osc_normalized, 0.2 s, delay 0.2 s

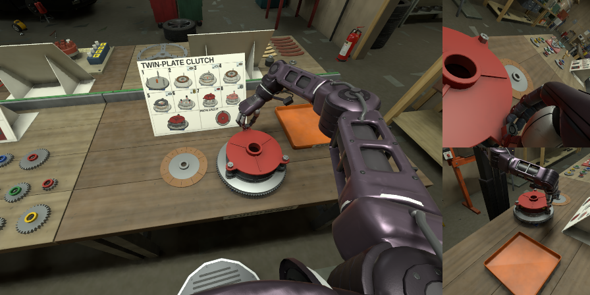R 565 -222 977, 0 1 -100, -13 99 1, 12, tips 13 27 104, 20 52 105, 5 51 104, -9 35 47, -18 35 43. Base. Head -13 52. Camera 125 -20 1450, 60 -14 -79, -23 -97 0

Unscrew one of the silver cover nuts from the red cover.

[0.000, 0.000, 0.000, 0.000, 0.000, 0.000, 0.61, -0.001, -0.049, 0.010, 0.004, 0.053, 0.009, 0.000, 0.024, 0.004, 0.000, 0.000, 0.000, 0.000, 0.000, 0.000, 0.000, 0.000, 0.000, 0.000, 0.000]
